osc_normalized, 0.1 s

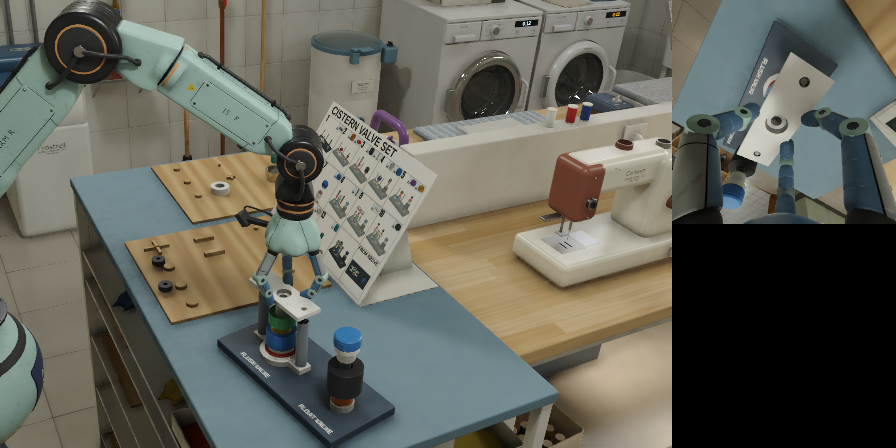R 489 -164 148, -4 0 -100, 96 29 -3, 47, tips 0 -39 147, 23 17 144, -22 17 144. Base. Camera 73 -1218 902, 37 79 -48, 92 -39 6

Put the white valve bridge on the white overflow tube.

[0.000, -0.001, -0.009, 0.000, 0.000, 0.000, 0.55, 0.000, 0.000, 0.000, 0.000, 0.000, 0.000, 0.000, 0.000, 0.000, 0.000, 0.000, 0.000]
